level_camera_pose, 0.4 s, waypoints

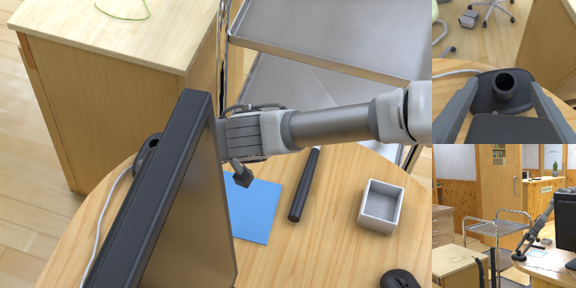R -92 824 589, -58 70 41, 57 0 82, 68. Camera 877, 0 81 59, 100 0 0
R477706397442570541557500582068

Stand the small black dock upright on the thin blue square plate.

R476708398441570541557500582068
